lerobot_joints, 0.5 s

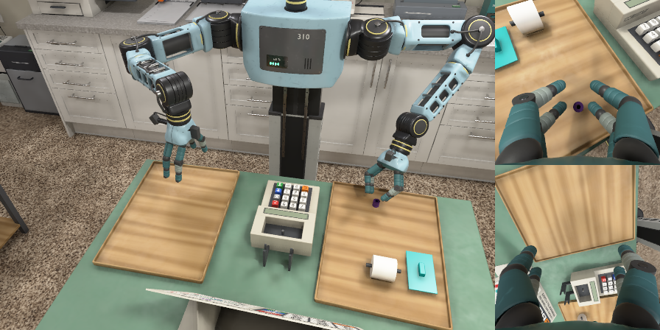R joints 87 48 -81 97 89 -98 -119, 494 -219 235, -1 -2 -100, -98 21 0, 112, tips 19 -66 131, 19 66 131, -19 66 131, -19 -66 131. L joints 68 106 -116 136 -151 17 -55, 345 309 70, 57 -30 -77, -47 -88 0, 33, tips 19 25 131, 19 -24 131, -19 -24 131, -19 24 131. Torso joints 794. Base. Camera 1225 159 909, -73 -20 -66, -24 97 -4
{"right_j1.pos": 87.2, "right_j2.pos": 48.4, "right_j3.pos": -80.7, "right_j4.pos": 97.2, "right_j5.pos": 88.5, "right_j6.pos": -98.5, "right_j7.pos": -119.3, "right_grip.pos": 100, "right_thumb_x.pos": 18.6, "right_thumb_y.pos": -65.7, "right_thumb_z.pos": 130.7, "right_index_x.pos": 18.6, "right_index_y.pos": 65.6, "right_index_z.pos": 130.9, "right_middle_x.pos": -18.6, "right_middle_y.pos": 65.5, "right_middle_z.pos": 131.2, "right_ring_x.pos": -18.6, "right_ring_y.pos": -65.5, "right_ring_z.pos": 131.0, "left_j1.pos": 68.1, "left_j2.pos": 105.8, "left_j3.pos": -116.1, "left_j4.pos": 135.6, "left_j5.pos": -151.1, "left_j6.pos": 16.8, "left_j7.pos": -54.7, "left_grip.pos": 30, "left_thumb_x.pos": 18.6, "left_thumb_y.pos": 25.2, "left_thumb_z.pos": 131.0, "left_index_x.pos": 18.6, "left_index_y.pos": -24.4, "left_index_z.pos": 131.1, "left_middle_x.pos": -18.6, "left_middle_y.pos": -24.5, "left_middle_z.pos": 130.9, "left_ring_x.pos": -18.6, "left_ring_y.pos": 24.4, "left_ring_z.pos": 131.1, "t1.pos": 794.5, "forward.pos": 0.0, "left.pos": 0.0, "turn_left.pos": 0.0}

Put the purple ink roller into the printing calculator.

{"right_j1.pos": 86.9, "right_j2.pos": 49.4, "right_j3.pos": -80.1, "right_j4.pos": 96.8, "right_j5.pos": 88.8, "right_j6.pos": -97.9, "right_j7.pos": -125.2, "right_grip.pos": 100, "right_thumb_x.pos": 18.6, "right_thumb_y.pos": -65.8, "right_thumb_z.pos": 130.7, "right_index_x.pos": 18.6, "right_index_y.pos": 66.0, "right_index_z.pos": 130.9, "right_middle_x.pos": -18.6, "right_middle_y.pos": 65.8, "right_middle_z.pos": 131.3, "right_ring_x.pos": -18.6, "right_ring_y.pos": -65.8, "right_ring_z.pos": 131.1, "left_j1.pos": 68.3, "left_j2.pos": 105.8, "left_j3.pos": -116.3, "left_j4.pos": 135.7, "left_j5.pos": -151.4, "left_j6.pos": 16.9, "left_j7.pos": -54.4, "left_grip.pos": 30, "left_thumb_x.pos": 18.6, "left_thumb_y.pos": 25.4, "left_thumb_z.pos": 131.3, "left_index_x.pos": 18.6, "left_index_y.pos": -24.8, "left_index_z.pos": 131.2, "left_middle_x.pos": -18.6, "left_middle_y.pos": -24.6, "left_middle_z.pos": 131.2, "left_ring_x.pos": -18.6, "left_ring_y.pos": 24.8, "left_ring_z.pos": 131.2, "t1.pos": 794.4, "forward.pos": 0.1, "left.pos": 0.1, "turn_left.pos": 0.0}
